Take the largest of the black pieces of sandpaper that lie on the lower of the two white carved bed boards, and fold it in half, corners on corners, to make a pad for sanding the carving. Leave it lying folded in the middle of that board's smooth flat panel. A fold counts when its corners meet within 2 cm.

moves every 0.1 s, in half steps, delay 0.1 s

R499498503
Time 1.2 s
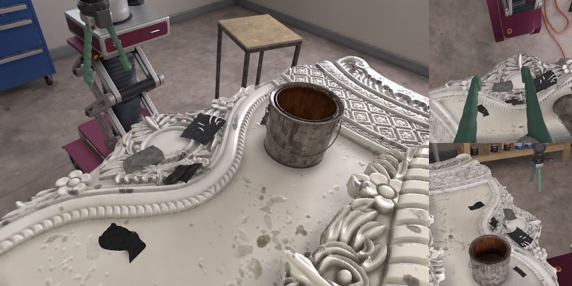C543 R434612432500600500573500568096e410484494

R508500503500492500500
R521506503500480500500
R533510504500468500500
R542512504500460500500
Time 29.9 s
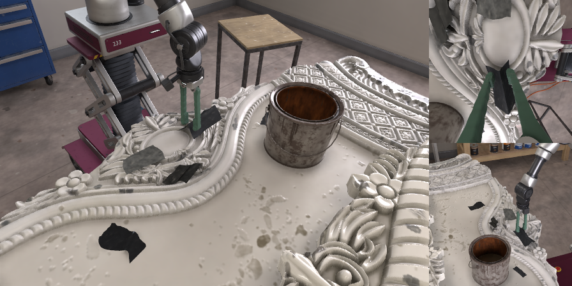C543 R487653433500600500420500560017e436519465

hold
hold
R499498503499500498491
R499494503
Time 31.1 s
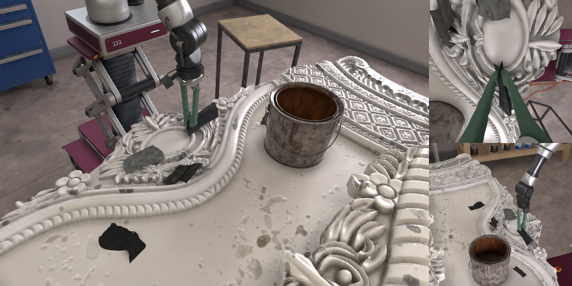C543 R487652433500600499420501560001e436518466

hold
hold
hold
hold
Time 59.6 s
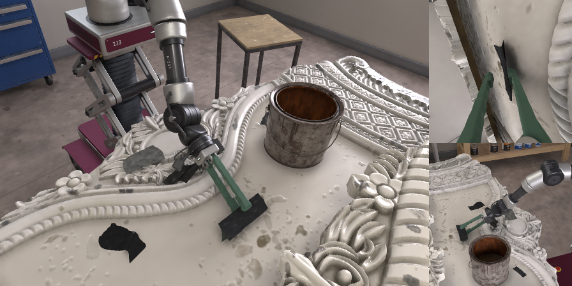C543 R521655357555547431470588537035e462561464

R492472515
R483478524
R479480530
R478486531496496504503
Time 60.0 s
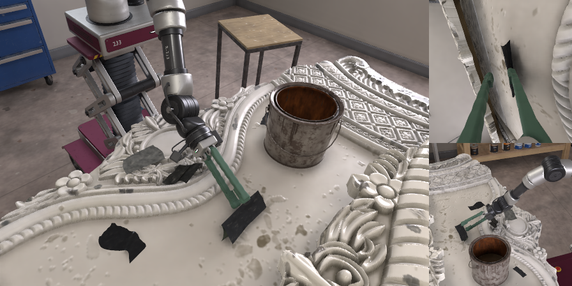C543 R519649360555547431471588537035e462552466

R484492521477478529500
R494496510454460556504
R500500504443452571500
R500498504442452571503
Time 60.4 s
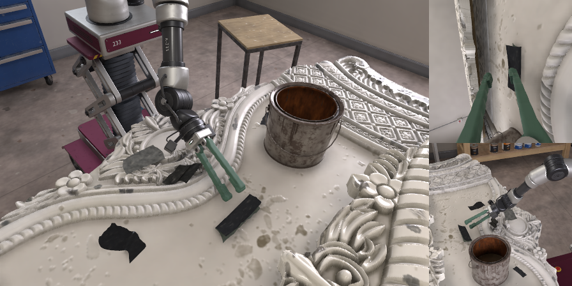C543 R517648363556547432442581508041e470554472

R499498503442452571500
R499498503440450572504
R500498504440450572500
R500498504445456565500
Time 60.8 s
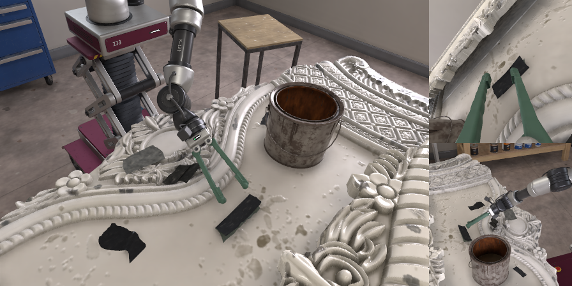C543 R517648363556548432417531454048e481564481

R499498503466474539500
R498498501486492512500
hold
hold
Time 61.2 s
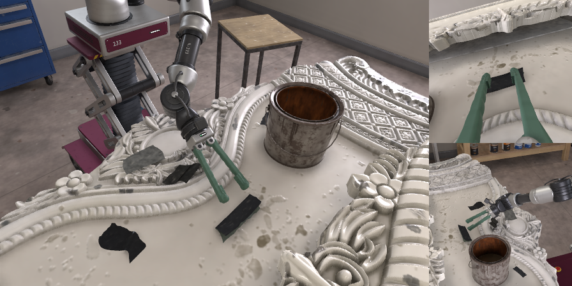C543 R517648363556547431422500437048e483570484

hold
R497498504
R488506499503492501483
R474520493504478503500
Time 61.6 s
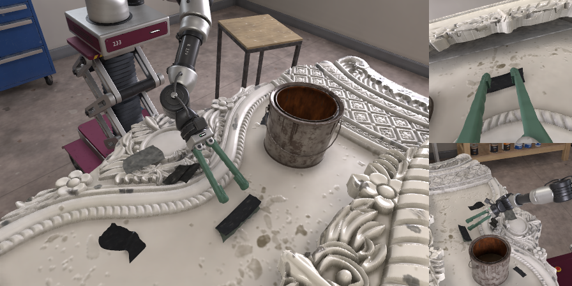C543 R517648363556547432423500436048e483570483

R473528487504476503500
R495526485503486501500
R509514491
R505504497
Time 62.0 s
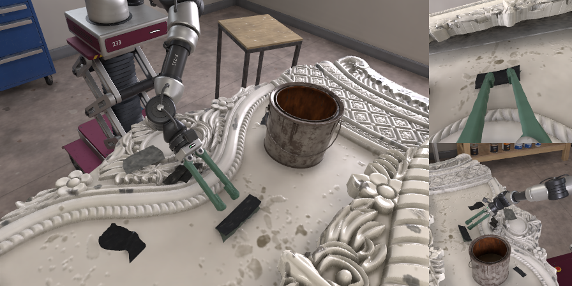C543 R515654359564549440431500427031e476575475

hold
hold
hold
R497500504
R499506503
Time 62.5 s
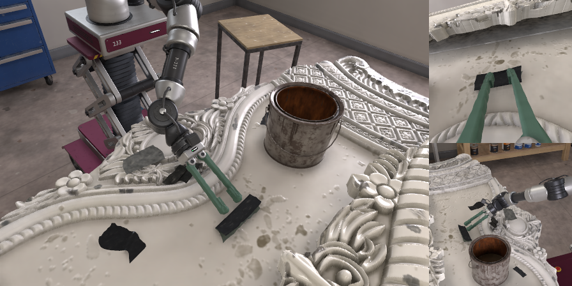C543 R515654359563549440431500427031e475575475

R501510502
R499508503
R499506503
R501508502499500498500
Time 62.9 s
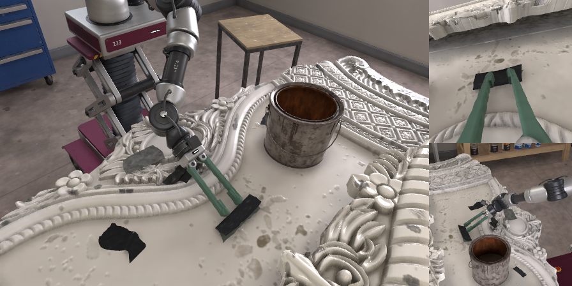C543 R516656358563549440431500427031e475577475

R501510502
R498510501
R500508500
R500508500
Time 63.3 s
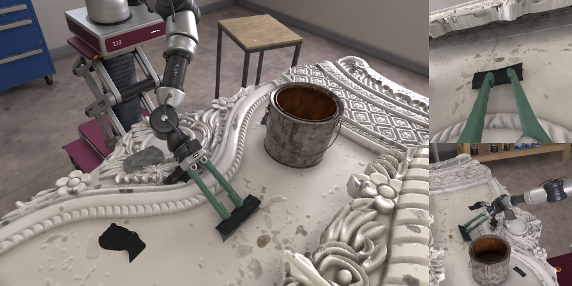C543 R516659358564548440431500427031e474580474

R501508502
R499508503
R499510503
R497510504
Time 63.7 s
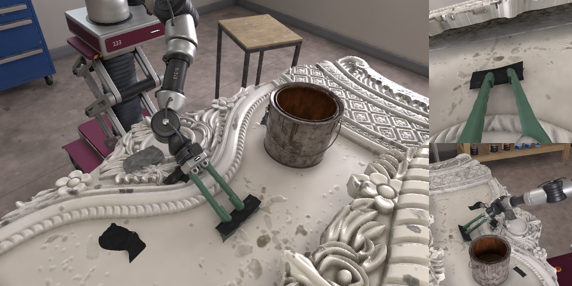C543 R517661357564548440431500427031e473582473

R498510505
R498510505
R497498504500500500500
hold
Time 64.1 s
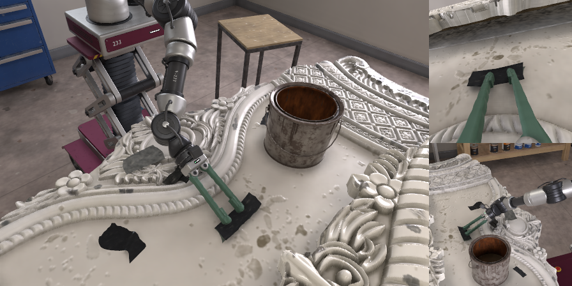C543 R517662357564548440431501427031e472583473

hold
hold
R498498505
hold
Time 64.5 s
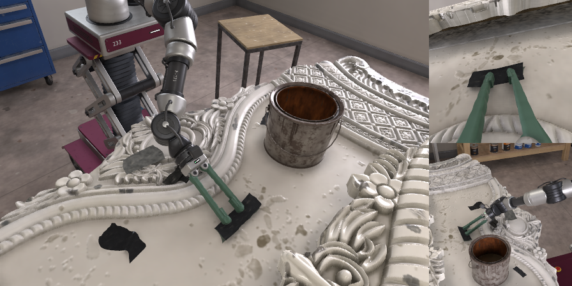C543 R517662357564548440431501427031e473583473

hold
hold
R497502504501500502500
R497506504
R496508506
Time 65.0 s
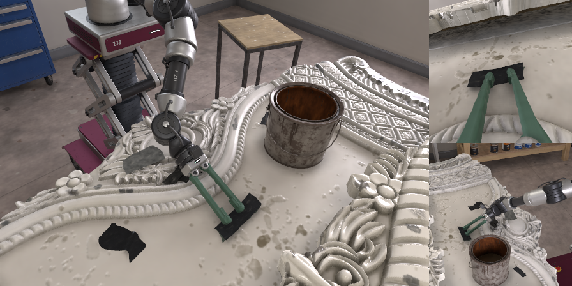C543 R517662357564548440431500428031e472583473

R496510506
hold
R496512506501500502495
hold
